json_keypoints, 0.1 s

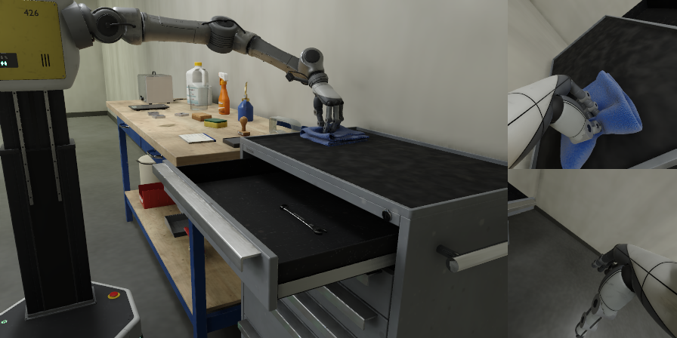R 479 -201 361, 0 0 -100, 100 0 0, 104, tips 9 -10 133, 25 112 135, 7 113 135, -11 113 131. L 446 830 136, 1 1 -100, -100 -5 -1, 8, tips 16 -37 134, 25 -61 135, 7 -62 136, -11 -57 132. Camera 1473 69 361, -86 43 -27, 44 90 0
{"right": {"points": [479.4, -200.8, 481.3, 417.2, -201.0, 361.4, 540.9, -200.9, 361.1], "thumb": [8.8, -10.0, 133.1], "index": [24.9, 112.2, 134.9], "middle": [6.5, 112.7, 135.3], "ring": [-11.4, 113.1, 131.3]}, "left": {"points": [444.5, 828.9, 256.4, 431.8, 828.8, 136.2, 459.7, 830.3, 136.5], "thumb": [16.4, -36.9, 133.6], "index": [25.1, -60.5, 135.3], "middle": [7.2, -61.6, 135.8], "ring": [-11.1, -56.9, 132.3]}}

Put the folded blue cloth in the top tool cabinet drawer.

{"right": {"points": [479.3, -200.2, 481.4, 417.3, -200.4, 361.5, 541.0, -200.3, 361.3]}, "left": {"points": [445.2, 825.0, 279.0, 444.3, 824.5, 158.6, 464.3, 825.6, 160.1], "thumb": [22.4, -79.1, 111.5], "index": [20.8, -34.9, 123.3], "middle": [5.2, -45.6, 128.8], "ring": [-11.1, -52.9, 131.3]}}
